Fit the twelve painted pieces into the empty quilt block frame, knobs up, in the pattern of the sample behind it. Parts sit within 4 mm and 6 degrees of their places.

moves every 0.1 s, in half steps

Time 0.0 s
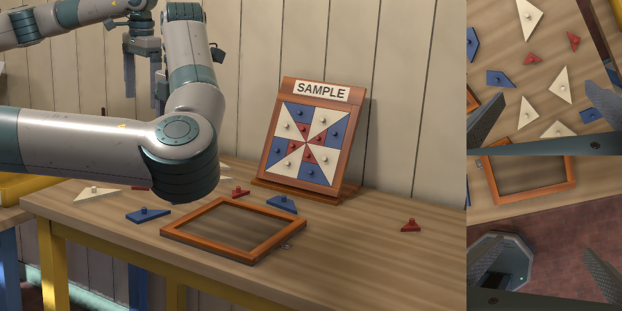C518 R478598523500600500560500420128e483566447 L442595644500600500441500580128e361549659

R498498500 L496498499
B502497502
B507491506
B515482511
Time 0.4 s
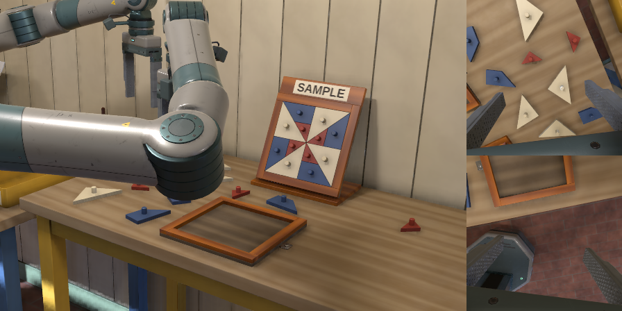C518 R480597524500600500560500420128e485566448 L442595644500600500440500580128e361549658

B523473516
B529465522
B535460526
B539455529
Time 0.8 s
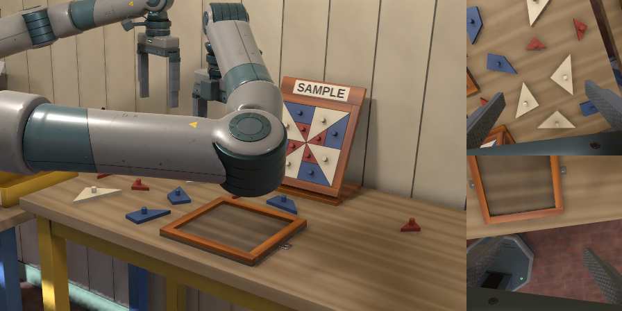C518 R500598530500600500566500425128e507567454 L454596647500600500434500575128e370549656

B542452531
L498498500 B543450532
B543450532
B541452531
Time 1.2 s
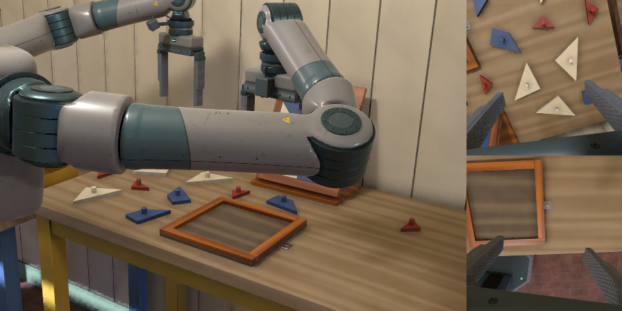C518 R525598541500600500573500431128e539566465 L468596653500600500427500569128e384549654

B538456529
B533461525
B528467521
B521475516
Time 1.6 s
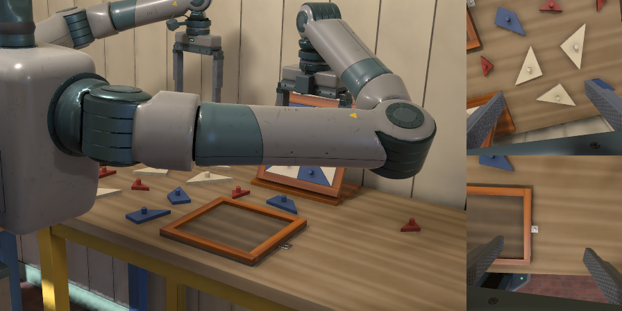C518 R543598551500600500577500437128e564566477 L478596658500600500423500563128e394549653

B514483511
hold
hold
hold
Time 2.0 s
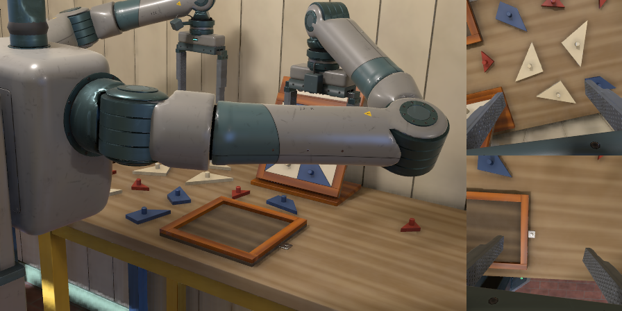C518 R546598552500600500578500438128e570566480 L480595659500600500422500562128e397549653

hold
hold
hold
hold
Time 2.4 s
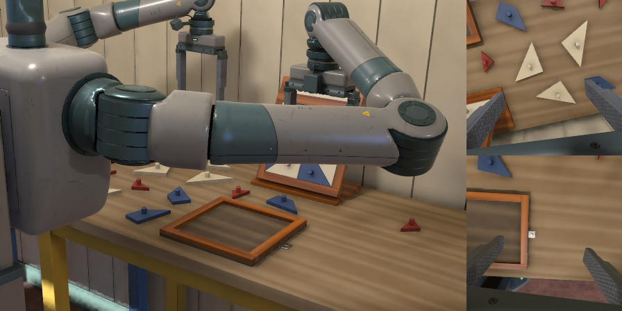C518 R546598552500600500578500438128e570566480 L480596659500600500422500562128e397549653

hold
hold
hold
hold
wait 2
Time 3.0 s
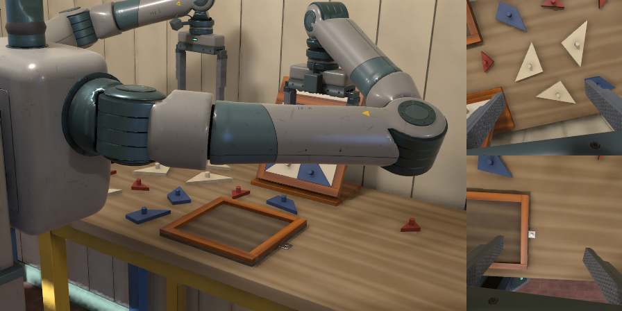C518 R546598552500600500578500438128e570566480 L479595659500600500422500562128e397549653

Re500498502 Le504500501
R496500499 L496500497
Re501490496 Le502492502
Re499486494 Le500488502
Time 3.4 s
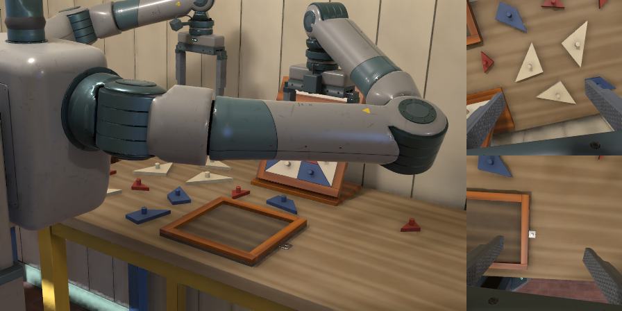C518 R545598552500600500578500438128e570566479 L479596659500600500422500562128e397549653

Re499480492 L498498500e500482502
Re499480492 Le500482502
Re499480494 Le500482502
Re499480494 Le500482502
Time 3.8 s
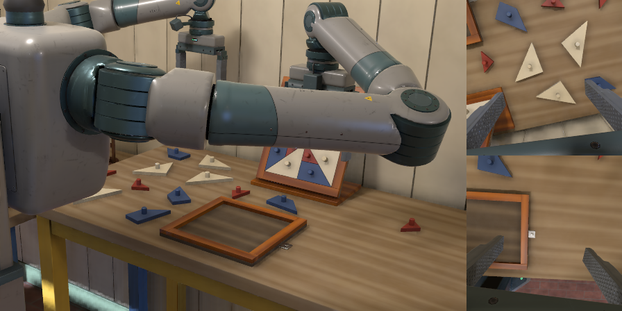C518 R545598552500600500578500438128e569562477 L479596659500600500422500562128e396545654

Re499480494 Le500484502
Re499480494 Le502484502
R498498498e497480493 Le502484502
Re497476493 Le502480500
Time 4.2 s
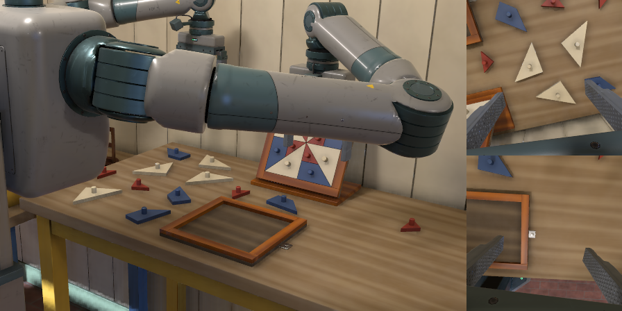C518 R546598552500600500578500438128e569558476 L479596659500600500422500562128e395542654

Re497474493 Le502478500
Re497474493 L496498499e502480500
Re496480497 Le502484500
R498496500
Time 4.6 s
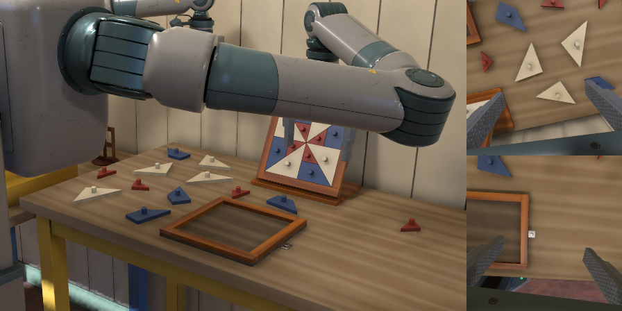C518 R546598552500600500578500438128e569553474 L479596659500600500422500562128e395538654

L498496498
hold
L498496498
hold
hold
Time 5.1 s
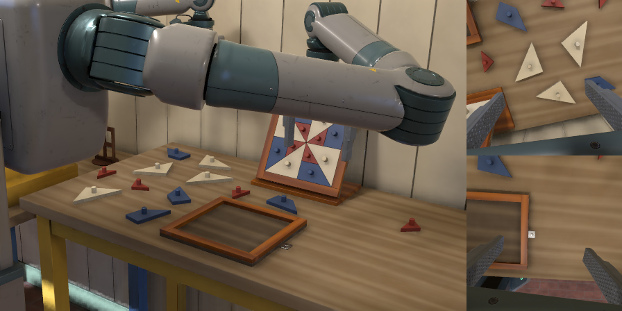C518 R546598552500600500578500438128e569553474 L479596659500600500422500562128e394537654

R475506506500496500460e502482510 L493508509500496500460
R447518514500492500460e500488530 L487520520500492500460
R409536527500484500460e495508558 L478540537500484500460
R381550537500478500460e490534583 L470556550500478500460
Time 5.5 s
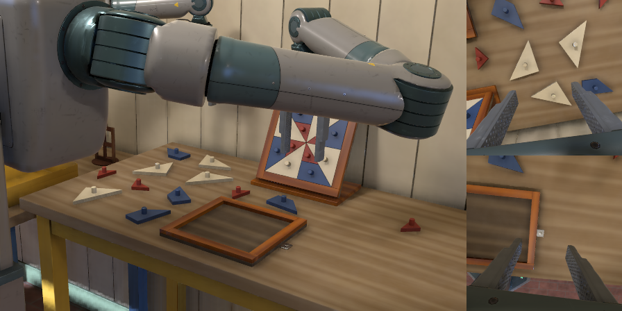C518 R536602555500600500582500443056e569551478 L477600663499600500418500557072e393539655

R362560542500474500460e483546603 L467566558500474498460
R356562543500474500479e475546616 L465566560500474498469
R356562543500474500500e472530619 L467566560500474498500
R356562541502474500500e461530624 L465564558502474500500
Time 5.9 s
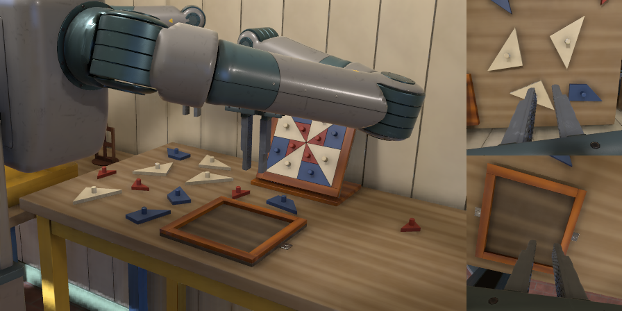C518 R511614564501600499590499456026e565559497 L472612674500600499410500544026e389545655

R356562541502474500500e451540626 L467566558502474500500
R356564541502474502500e439554622 L467566558502474500500
R356564543500474502500 L467566558500476500500
R358562544500474502500 L467566558500474498500
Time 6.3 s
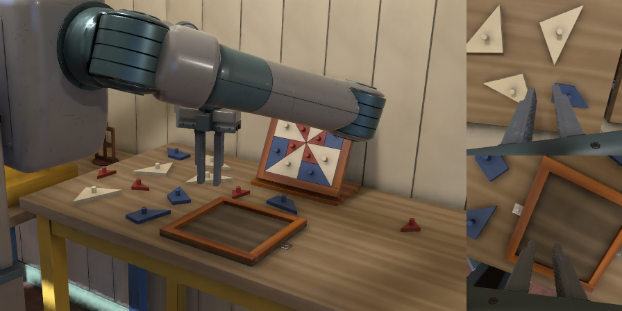C518 R489624571500600500595499469026e555566520 L467623683500600499405500531026e387551655

R356562543502474500500 L467566558502474498500
R358562542502474500500 L469564558502474500500
R367558537502476500500 L470560552502476500500
R382552535502478502500 L475554547502478500500
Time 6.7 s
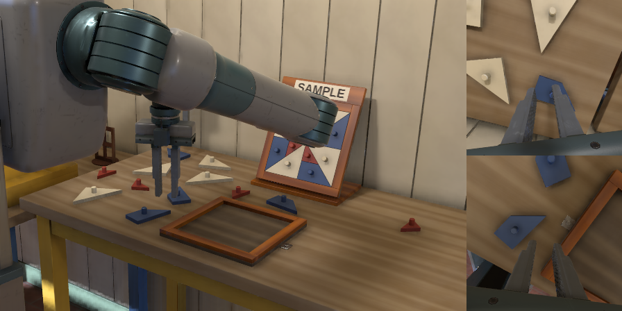C518 R462636580501600499599499487026e538576540 L461636695500600499401500514026e387556654

R405542528502484502500 L478544537502484500500
R428530520502488502500 L486530528502488500500
R458516510502492500500 L492516515
R482506501 L497506504502496500500
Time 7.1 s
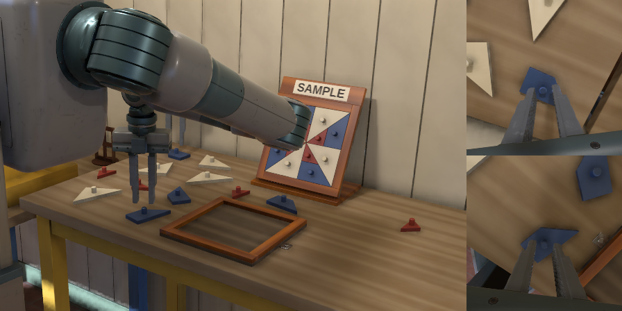C518 R450642584501600500600499494026e527581549 L459642700500600499400500507026e389559653

hold
hold
hold
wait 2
L499494496
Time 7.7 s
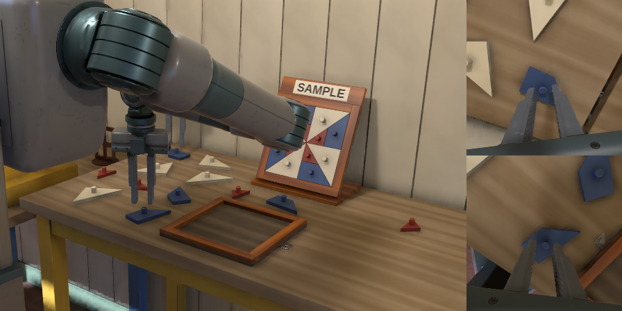C518 R450642584500600500600500494026e526582549 L459642700500600500400500506026e389559653

R501496496 L499492494
hold
hold
hold
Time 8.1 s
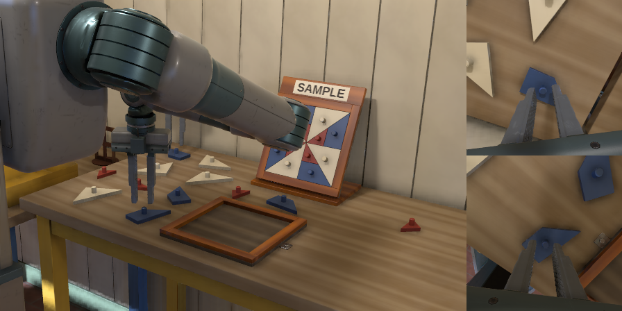C518 R450641584500600500600500494026e526582549 L459642700500600500400500506026e388559653

R502512498
R505524497
R505532497
R503528496
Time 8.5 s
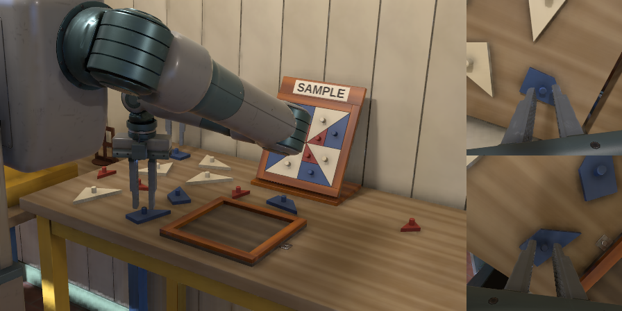C518 R450646584500600500600500494026e526583548 L459642700500600500400500506026e388559653

R500518498
R500510498
hold
hold
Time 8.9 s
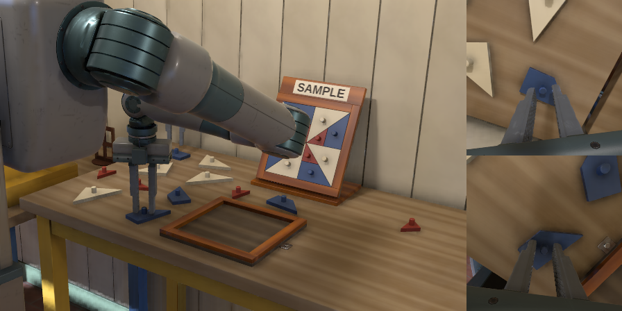C518 R451648584500600500600500494026e526585547 L458642700500600500400500506026e388559653

hold
R500498498500500502474
hold
hold
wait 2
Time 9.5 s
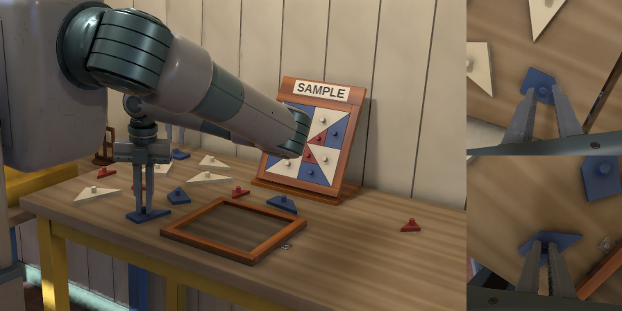C518 R451648584500600500600500494011e527585547 L459642700500600500400500506026e388559653

hold
R501476496
R505452497
R524436491502498500500e526458502
R551440485500496500500
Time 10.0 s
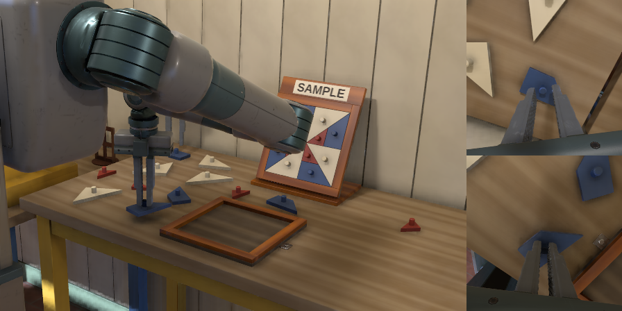C518 R452641584500600500600501494011e528581547 L458642700500600500400500506026e388559653

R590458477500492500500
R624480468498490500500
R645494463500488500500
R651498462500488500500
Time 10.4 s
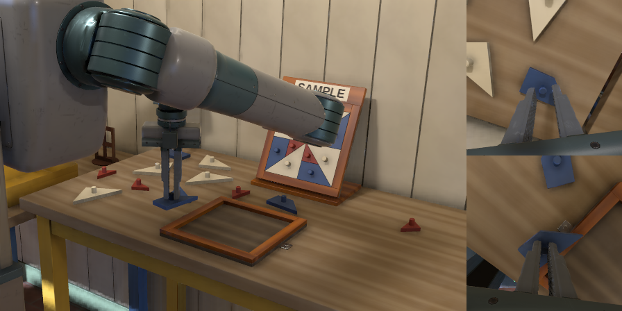C518 R467636580499600500600501499011e543575535 L459642700500600500400500506026e388559653

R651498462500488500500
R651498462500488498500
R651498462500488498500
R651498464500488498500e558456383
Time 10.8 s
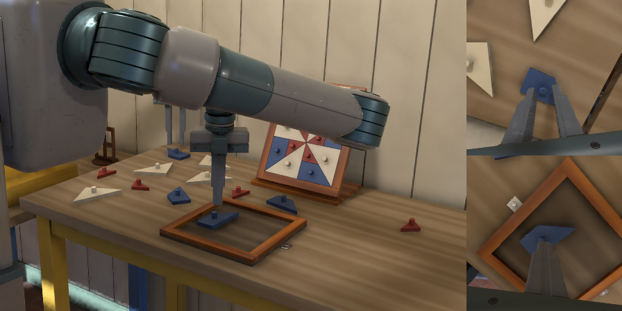C518 R497636572499600500600501508000e558569512 L459641700500600500400500506026e388559653

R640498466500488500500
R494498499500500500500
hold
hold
